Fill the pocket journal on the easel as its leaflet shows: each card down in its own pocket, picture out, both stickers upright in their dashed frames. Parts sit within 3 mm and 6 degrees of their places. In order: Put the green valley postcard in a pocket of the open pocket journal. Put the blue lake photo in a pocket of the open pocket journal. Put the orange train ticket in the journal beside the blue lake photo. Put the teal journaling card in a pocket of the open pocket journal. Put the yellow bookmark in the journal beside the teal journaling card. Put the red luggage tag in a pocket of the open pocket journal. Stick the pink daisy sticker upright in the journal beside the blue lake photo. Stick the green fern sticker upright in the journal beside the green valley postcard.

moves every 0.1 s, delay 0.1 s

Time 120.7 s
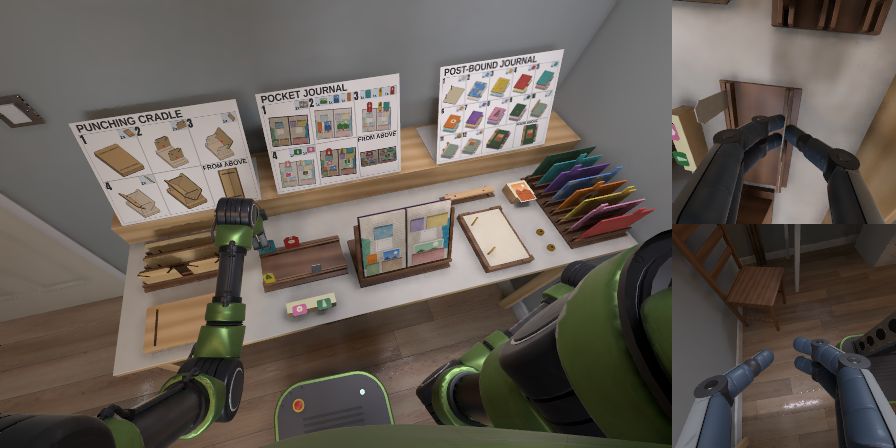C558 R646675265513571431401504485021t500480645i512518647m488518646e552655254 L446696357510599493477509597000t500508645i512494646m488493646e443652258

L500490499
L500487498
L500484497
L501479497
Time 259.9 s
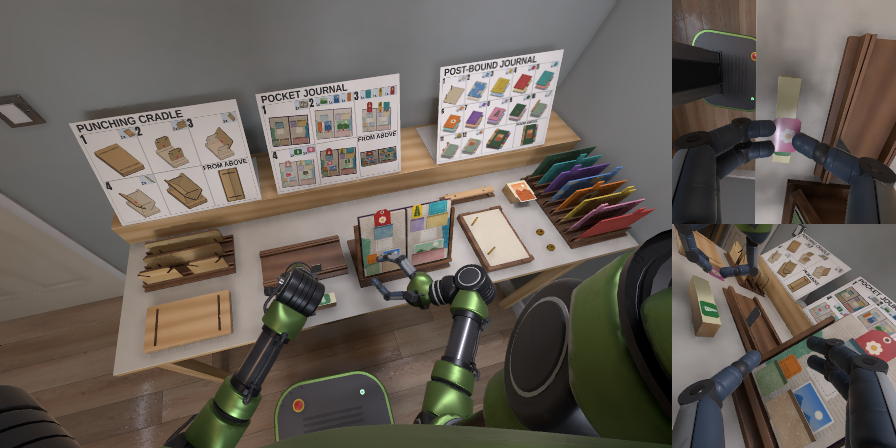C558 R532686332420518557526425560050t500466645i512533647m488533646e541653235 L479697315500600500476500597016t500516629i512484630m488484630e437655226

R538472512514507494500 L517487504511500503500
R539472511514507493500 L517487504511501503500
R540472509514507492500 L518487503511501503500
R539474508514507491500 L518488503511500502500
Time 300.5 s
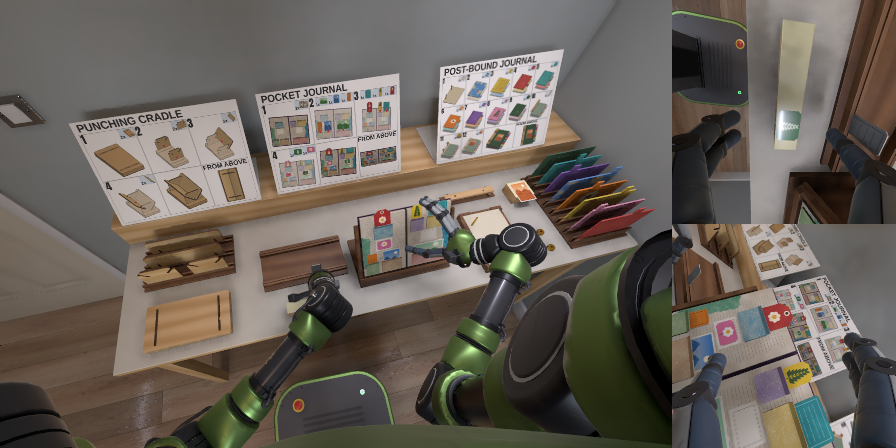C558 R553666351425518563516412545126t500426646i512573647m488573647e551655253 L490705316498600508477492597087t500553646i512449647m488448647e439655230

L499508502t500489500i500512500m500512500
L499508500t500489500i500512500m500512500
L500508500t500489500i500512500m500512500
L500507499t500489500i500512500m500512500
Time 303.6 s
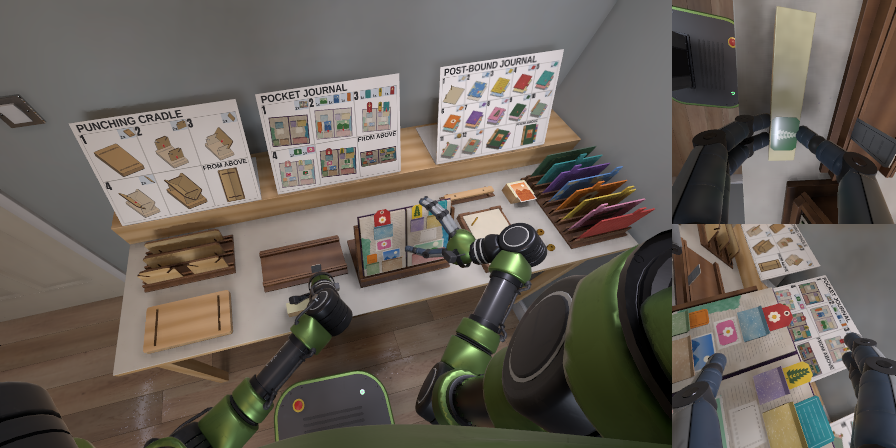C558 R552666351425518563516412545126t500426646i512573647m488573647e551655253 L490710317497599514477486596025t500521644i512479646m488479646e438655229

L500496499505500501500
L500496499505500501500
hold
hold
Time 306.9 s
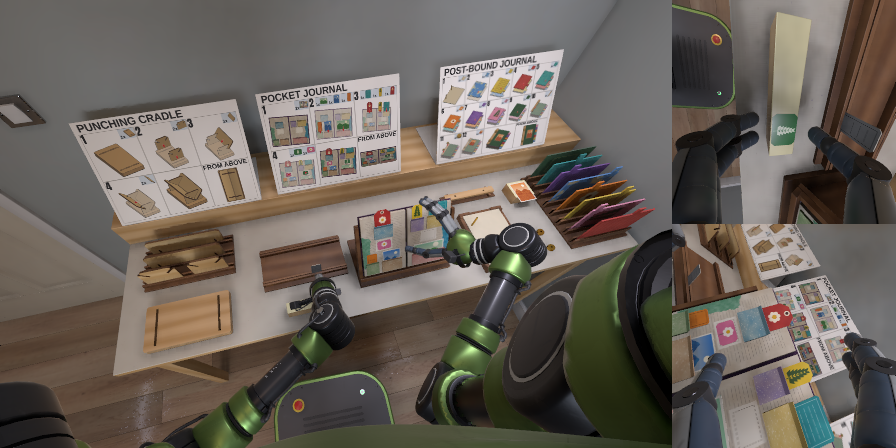C558 R553666351425518563516412545126t500426646i512573647m488573647e551655253 L490706316496598518477481596062t500540645i512461646m488461646e436655228

L501491497486500497500t500512500i500488500m500488500
L500493497486500497500t500506500i500494500m500494500
L500494497488500497500t500510500i500489500m500490500
L500495498491500497500t500507500i500493500m500493500
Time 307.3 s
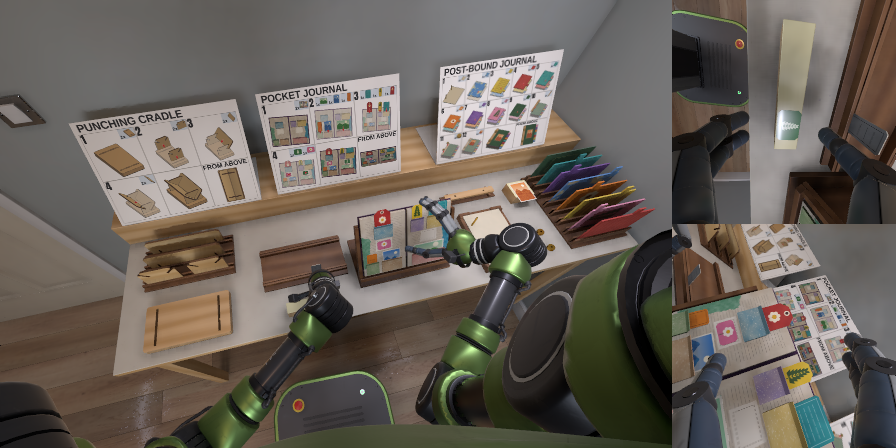C558 R553666351425518563516412545126t500426646i512573647m488573647e551655253 L491704315499600503477497597083t500550645i512450647m488451647e439655230

L500497498
hold
L500499498499500500500
hold
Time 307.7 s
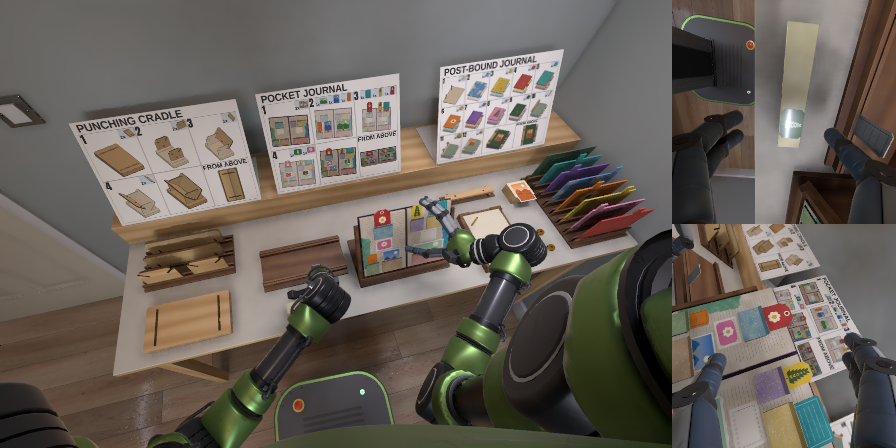C558 R553666351425518563516412545126t500426646i512573647m488573647e551655253 L491704315500600500477500597089t500554645i512448647m488447647e440655231

hold
Li500499500
Lt500504501i500496501m500496501
Lt500511501i500490501m500490501
Lt500515501i500484500m500484500
Lt500514500i500484499m500487500
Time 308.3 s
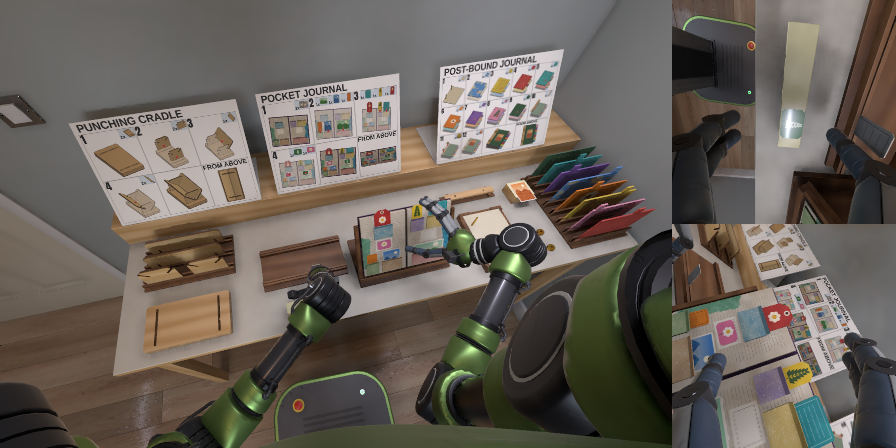C558 R553666351425518563516412545126t500426646i512573647m488573647e551655253 L491704315500600500477500597104t500561646i512440648m488440648e440655231

Lt500511499i500489499m500489499
hold
hold
hold
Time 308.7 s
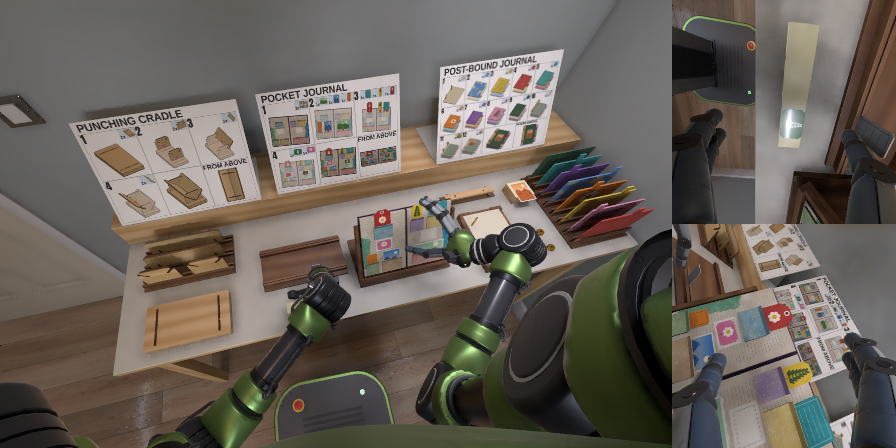C558 R553666351425518563516412545126t500426646i512573647m488573647e551655253 L491704315500600500477500597126t500575645i512426646m488426647e440655231

L499500500t500495500i500505500m500504500
L499501501t500490500i500510500m500509500
L499502502t500488500i500512500m500512500
L498502503t500489500i500511500m500511500
L498503504t500489500i500511500m500511500
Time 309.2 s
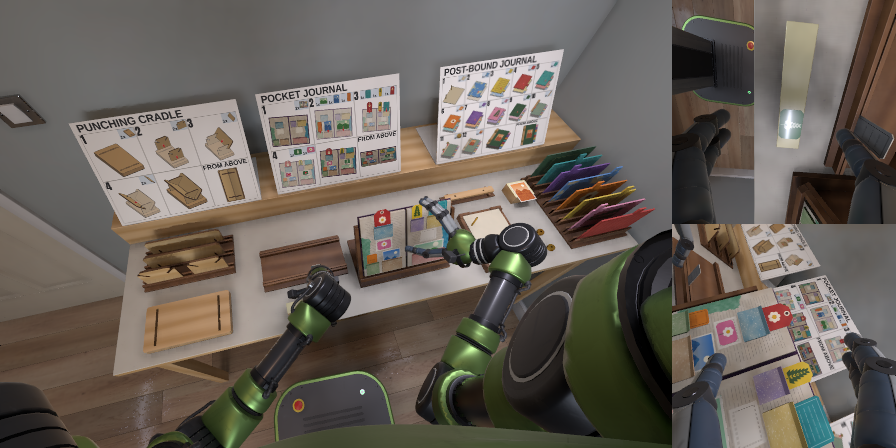C558 R553666351425518563516412545126t500426646i512573647m488573647e551655253 L491704316500600500477500597106t500562646i512439647m488439647e441655232

L498504504t500489500i500511500m500511500
L499504503t500489500i500511500m500511500
L499505502t500489499i500511498m500511499
L499505502t500489494i500512493m500511494
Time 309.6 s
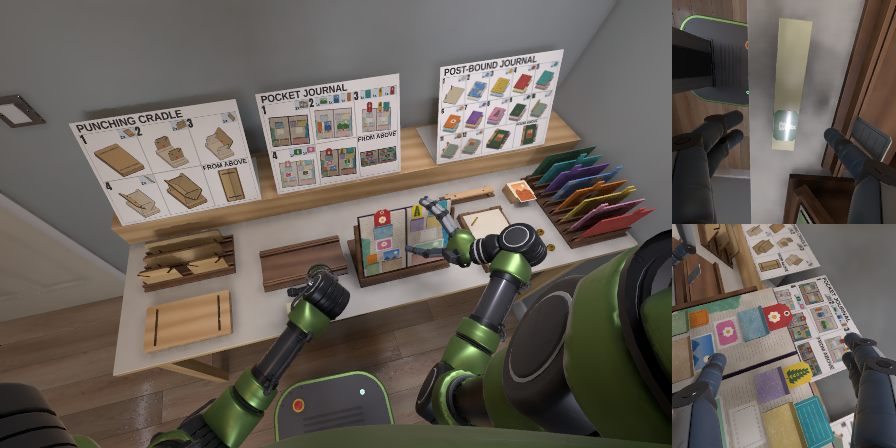C558 R553666351425518563516412545126t500426646i512573647m488573647e551655253 L490705317500600500477500597082t500550646i512451647m488451647e441655232

L499506502t500488489i500513488m500512489
L499505502t500487485i500512486m500513485
L499505501t500489489i500510490m500511489
L499504500t500497499i500501499m500501499
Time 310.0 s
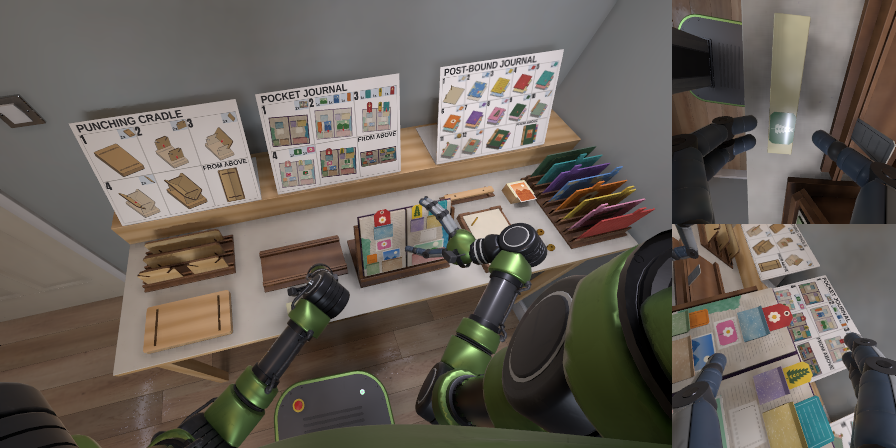C558 R553666351425518563516412545126t500426646i512573647m488573647e551655253 L490707318500600500477500597049t500534633i512468633m488468633e441655233

L499503500t500500498i500500499m500500499
Lt500498499i500502499m500502499
hold
Lt500498499
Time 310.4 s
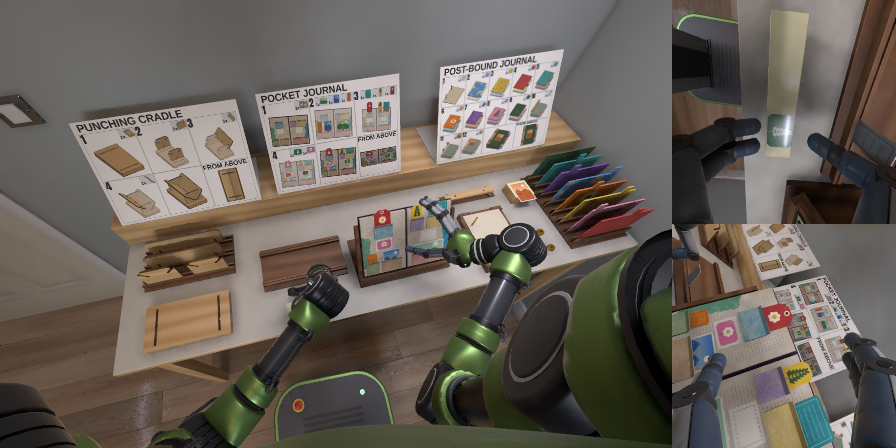C558 R553666351425518563516412545126t500426646i512573647m488573647e551655253 L490709318500600500477500597043t500531630i512471631m488470631e441655233

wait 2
L499500499
L499501499
L499502499
L499503499
L499503500
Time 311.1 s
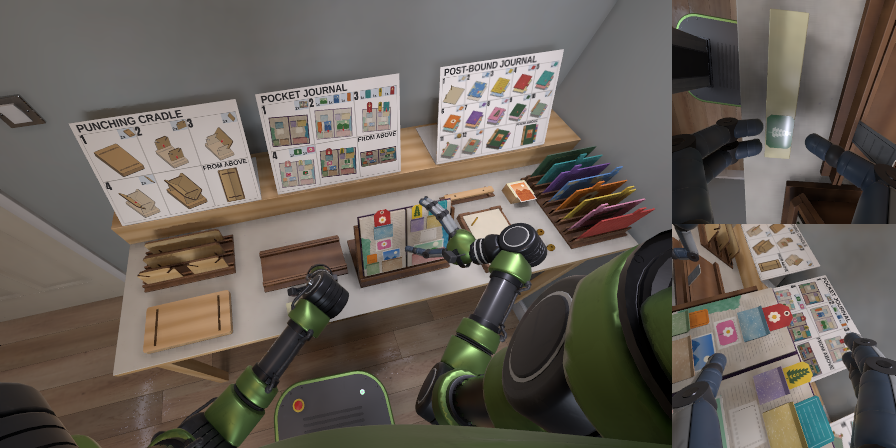C558 R553666351425518563516412545126t500426646i512573647m488573647e551655253 L490709319500600500477500597041t500529629i512472631m488471631e441655233

L499503500
L499502501
L499501502
L499500502
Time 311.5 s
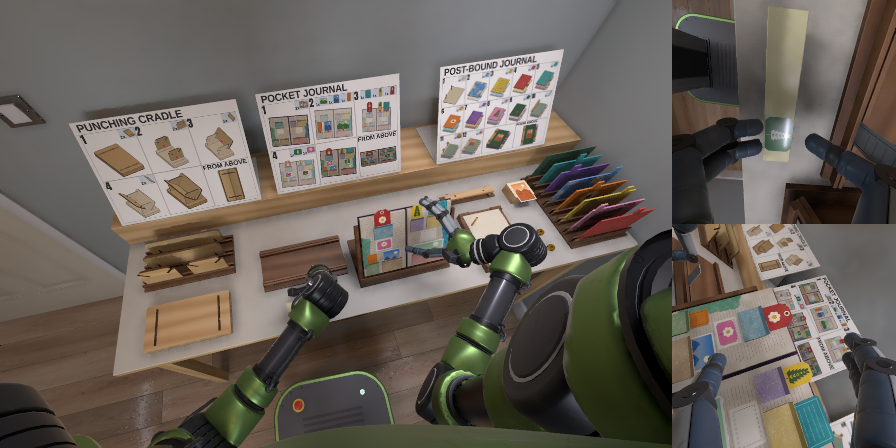C558 R553666351425518563516412545126t500426646i512573647m488573647e551655253 L490710319500600500477500597041t500529629i512472631m488472631e442655233

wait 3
L500499500
L500498500
hold
L499497500
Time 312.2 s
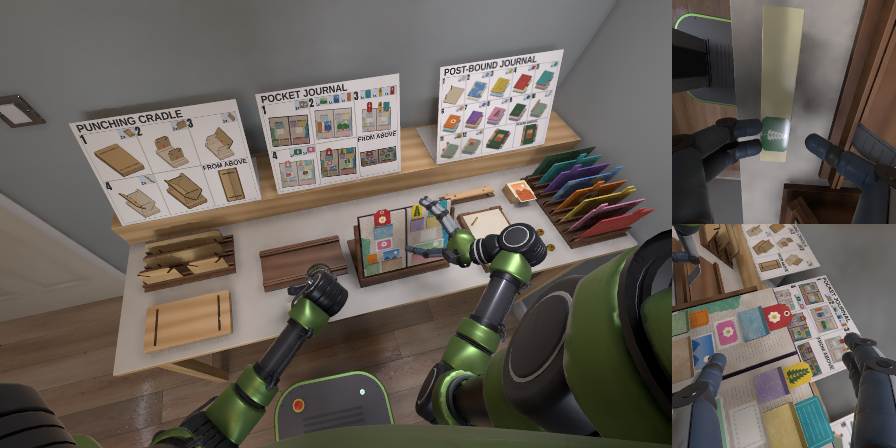C558 R553666351425518563516412545126t500426646i512573647m488573647e551655253 L490710320500600500477500597041t500529629i512471631m488471631e442655233

L499497501
hold
L499499500
hold
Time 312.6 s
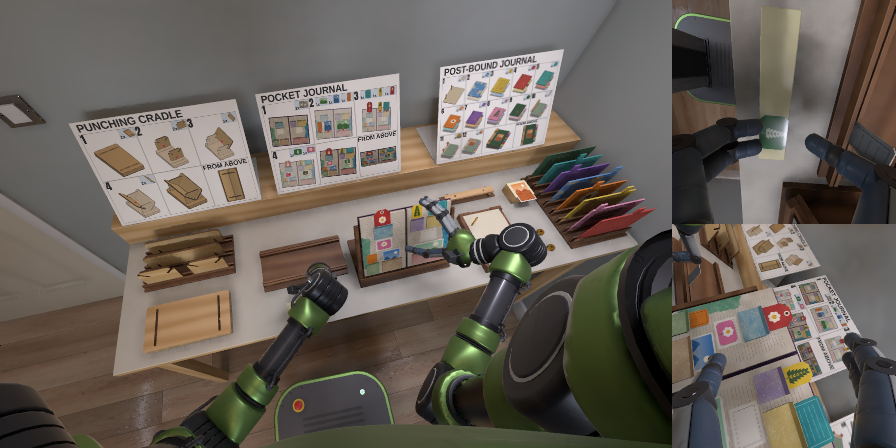C558 R553666351425518563516412545126t500426646i512573647m488573647e551655253 L489709320500600500477500597041t500529629i512472631m488471631e442655234

L499500499
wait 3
L500500499
L500500498
L501500498
hold
hold
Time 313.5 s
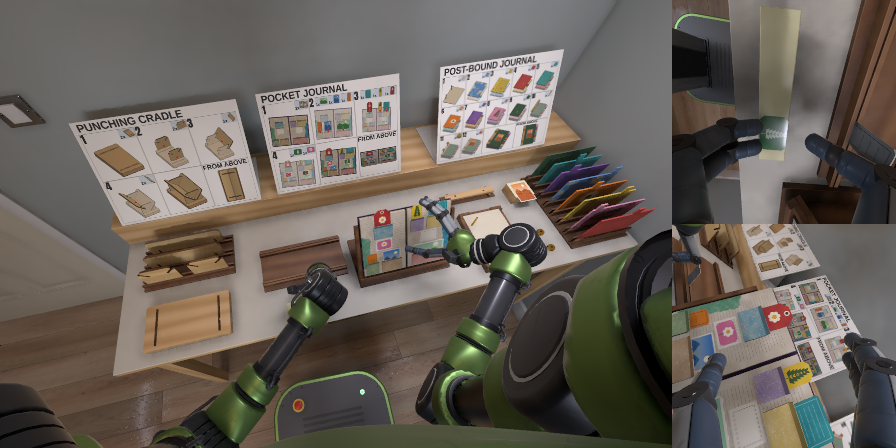C558 R553666351425518563516412545126t500426646i512573647m488573647e551655253 L490710320500600500477500597041t500529629i512472631m488472631e442655233

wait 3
L499500500
L499501500
hold
L500502500
L499503500m500501500
L499503500
L499503501m500502500
Li500500501
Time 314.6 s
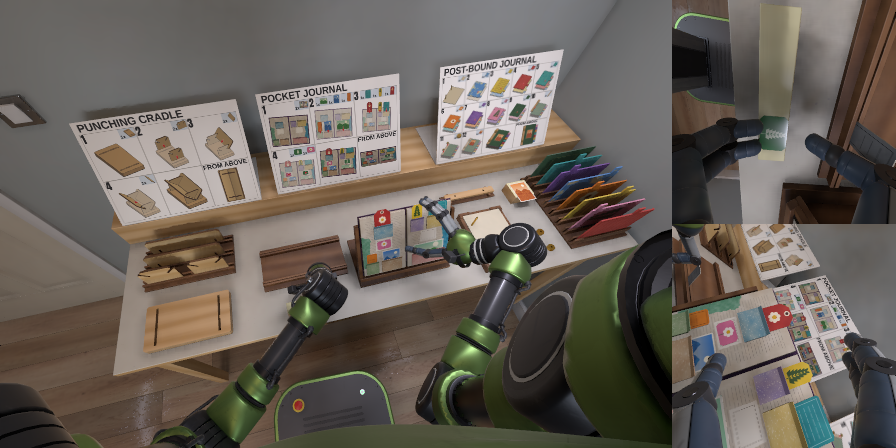C558 R553666351425518563516412545126t500426646i512573647m488573647e551655253 L490710320500600500477500597041t500529629i512472630m488471630e442655234

hold
hold
L499503501m500503500
hold
Lm500504501
L499503502i500500502m500505501
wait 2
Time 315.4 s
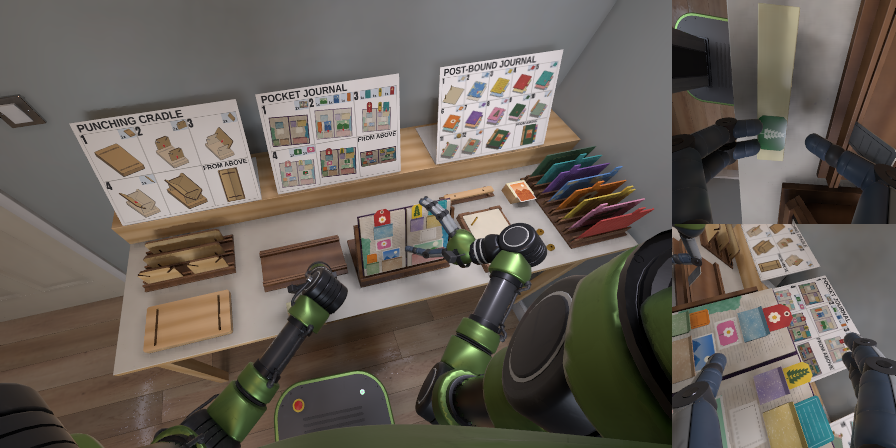C558 R549669350424518563516412545126t500426646i512573647m488573647e548659252 L486713320500600499477501597042t500529629i512471631m488469631e440659233

L499504502m500507500
Li500501501
Lm500508500
hold
Li500502501m500509499
hold
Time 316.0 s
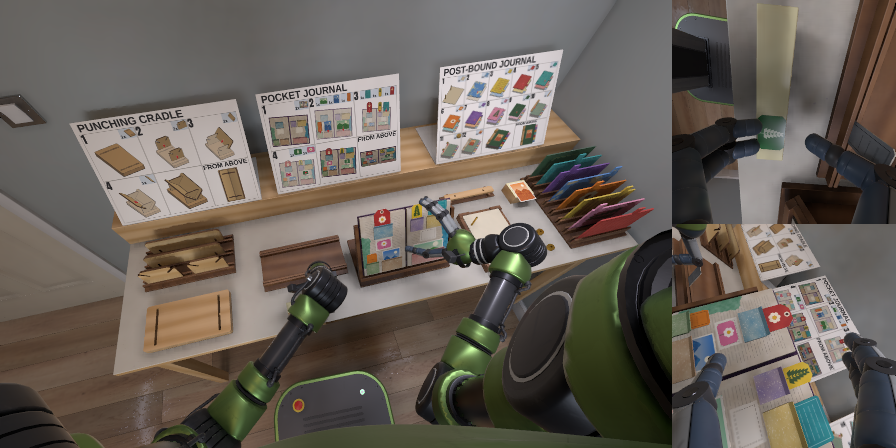C558 R549669350424518563516412545126t500426646i512573647m488573647e548659253 L486713321501600499477501597039t500529629i512473630m488473631e440659234

L499503500
L499502498i500499502
L499501497i500498502m500501500
Li500497502m500499500
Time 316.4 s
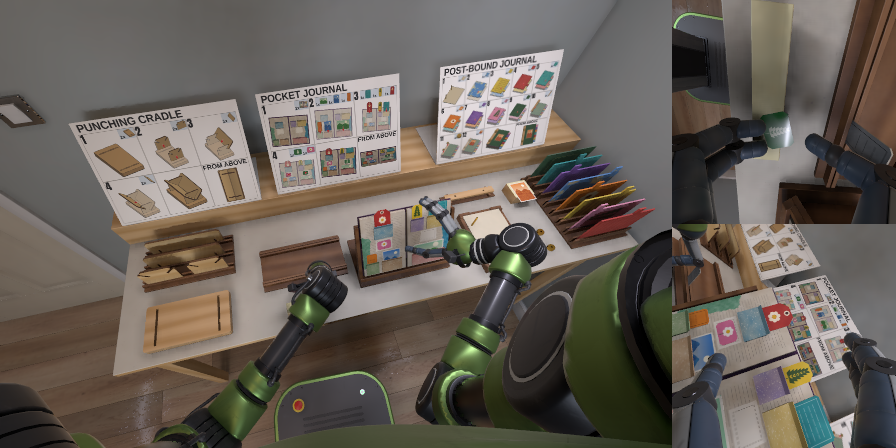C558 R553666351425518563516412545126t500426646i512573647m488573647e550655253 L489710321500600500477500597036t500529629i512475630m488477630e443655235

L499500497m500497500
Li500495503m500495501
L499499497
L500499498i500495502
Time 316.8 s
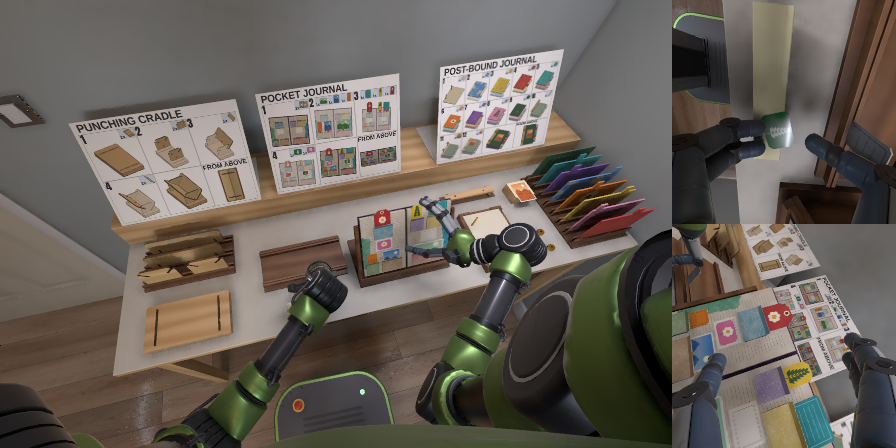C558 R553666351425518563516412545126t500426646i512573647m488573647e551655253 L489710321500600500477500597039t500529629i512474631m488473631e443655234

Li500495502
Lm500499500
hold
Li500497501
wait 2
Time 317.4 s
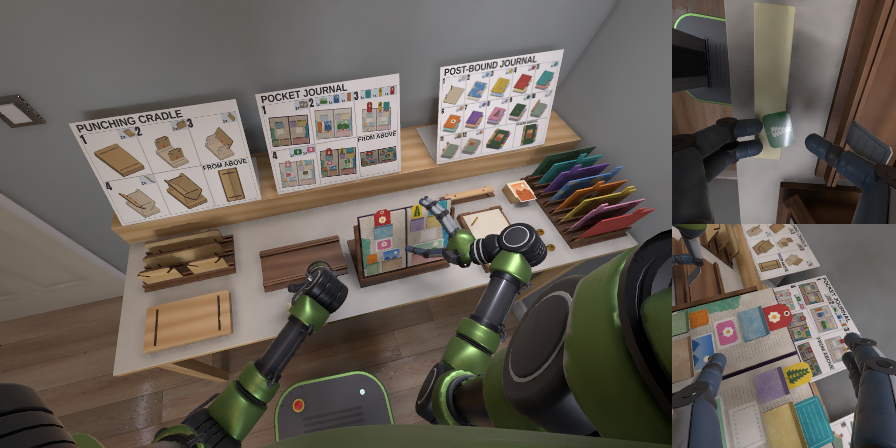C558 R553666351425518563516412545126t500426646i512573647m488573647e551655253 L490710321500600500477500597041t500529629i512470631m488472631e443655234

L499499498i500498500
hold
L499498498500499500500i500499500
L499497499499498500500i500501500
L499496499498495500500i500502499
L498497500497493500500t500497500i500505499m500503500
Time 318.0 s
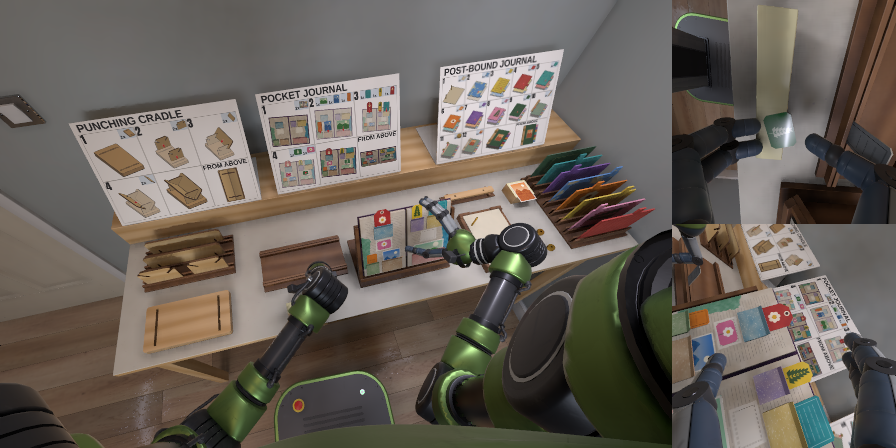C558 R553666351425518563516412545126t500426646i512573647m488573647e551655253 L489709321500600499475501597041t500529629i512470631m488472631e443655235

L498498500496491501500t500496499i500503499m500503499
L498499500495490501500t500497500i500503500m500503500
L498499500495490501500t500498499i500502499m500502499
L498499500494490500500t500494498i500505499m500505499
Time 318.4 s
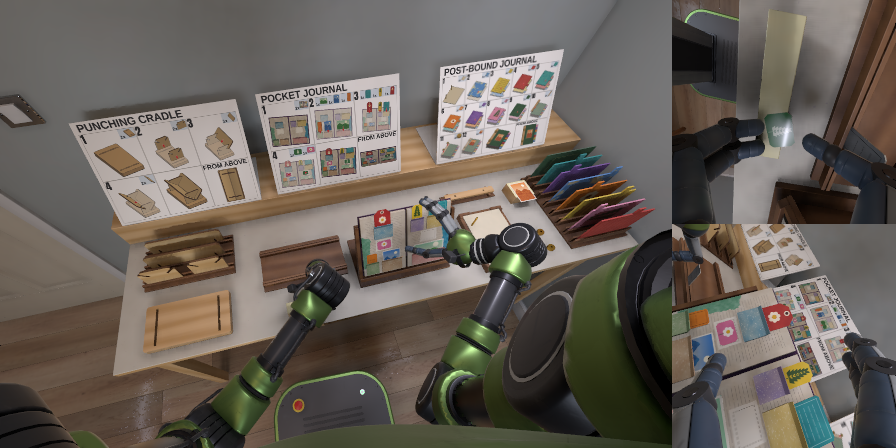C558 R553666351425518563516412545126t500426646i512573647m488573647e551655253 L489709321500600494466505594035t500526629i512474631m488475630e445655238

L497499500494490500500t500496500i500505500m500504500
L497498500495490500500t500496501m500504500
L497499500495490501500t500497502i500504501m500504501
L498499499495491501500t500499500i500501500m500501500
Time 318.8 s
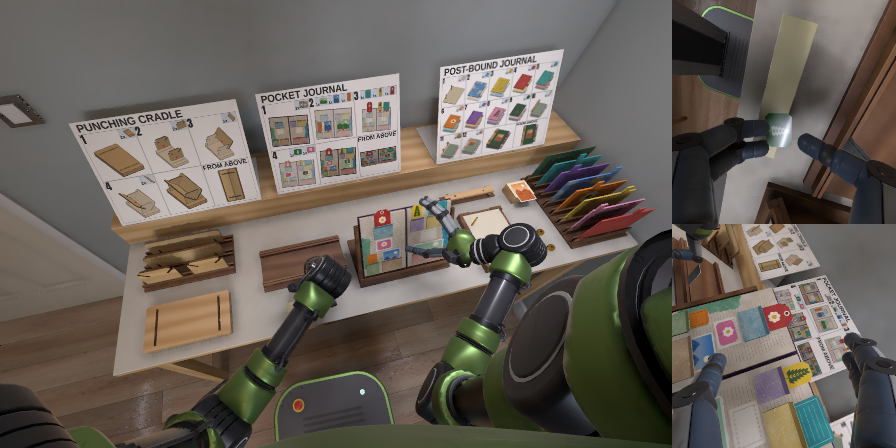C558 R553666351425518563516412545126t500426646i512573647m488573647e550655253 L488708321501599488454511588024t500521629i512479630m488480630e447655241

L500500499t500494497i500505498m500505498
L500502497498496500500t500498499i500502499m500501499
L501503497t500495498i500504499m500504499
L501502497t500502502i500500501m500499501
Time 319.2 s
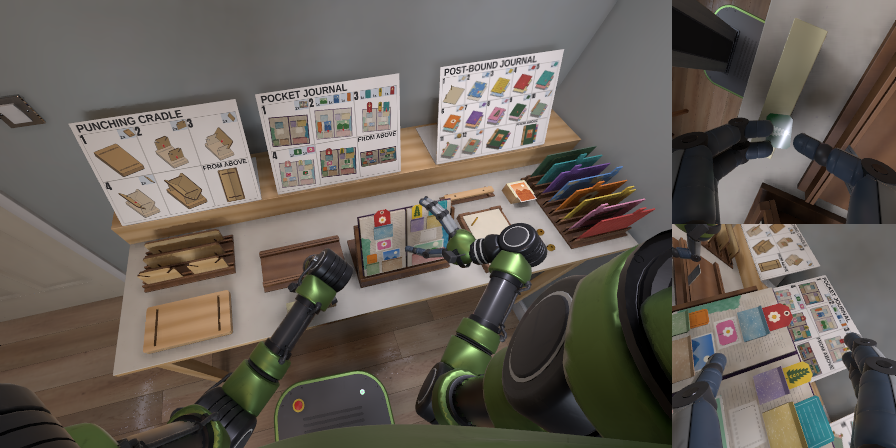C558 R553666351425518563516412545126t500426646i512573647m488573647e550655253 L488709321501599484449514585017t500517628i512482629m488483629e448655243

hold
L500500498
Lm500499501
hold
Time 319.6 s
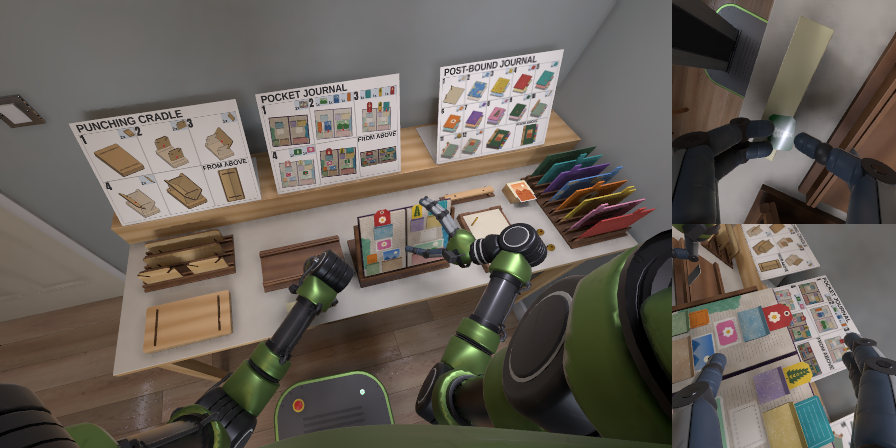C558 R553666351425518563516412545126t500426646i512573647m488573647e550655253 L488709320501599484449514585020t500519629i512482630m488482631e448655243

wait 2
L500500498
L500500497
hold
L500500497
L500500497
